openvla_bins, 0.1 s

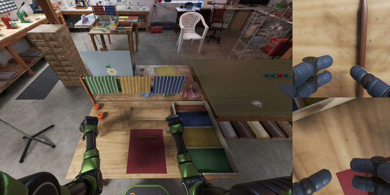R 188 248 940, -1 67 74, -23 72 -65, 22, tips 0 -20 130, 12 19 131, -12 19 131. L -426 301 918, 1 67 75, -99 -8 9, 23, tips 0 20 146, 12 -20 147, -12 -19 147. Base. Head 0 48. Camera 941, 0 -67 -74

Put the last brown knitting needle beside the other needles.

128 128 128 128 128 128 44 128 128 128 128 128 128 128 128 128 123 131 131 128 124 125 47 128 128 128 128 128 128 128 128 128 128 128 128 128 128
